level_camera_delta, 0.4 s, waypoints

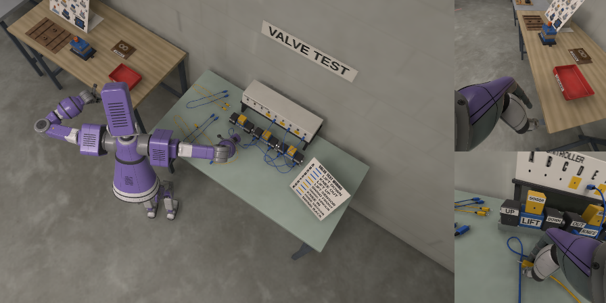R 79 2182 1066, -21 94 27, 79 0 61, 4, tips 15 33 125, 16 60 126, 7 43 75, -10 40 66. L -758 1954 1242, 57 79 24, 77 -42 -47, 13, tips 15 -27 124, 15 -67 125, 7 -43 74, -10 -40 66. Base. Camera 2198, 2 91 41, 100 -2 0

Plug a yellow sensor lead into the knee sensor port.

R500500500500500500496t502517494i503483493m500500497r500500497 L500500500t500500500i500500500m500499500r500500500 B500500500
